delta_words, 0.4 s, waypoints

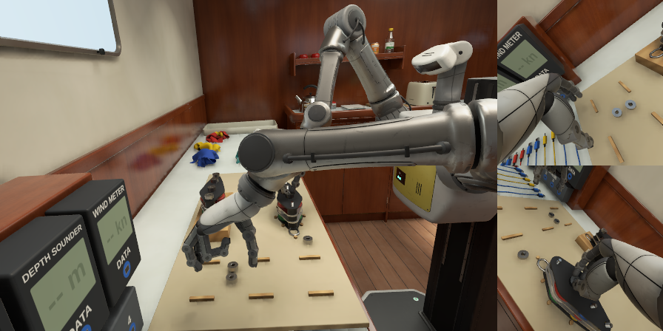R 98 346 775, 0 100 0, -94 0 -35, 5, tips 17 39 132, 26 60 134, 6 62 134, -11 46 61. L -64 333 448, 0 100 1, 100 0 0, 84, tips 10 -1 134, 25 -101 136, 7 -102 135, -11 -44 71. Base. Camera 1269, -2 32 95, 100 6 0

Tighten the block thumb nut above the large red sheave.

R right 1 down 9 cw 1 close 5t499501499i500506500m501505500r500499506 L left 1 close 13t501492500i500508500m500509500r500500500 B500500500
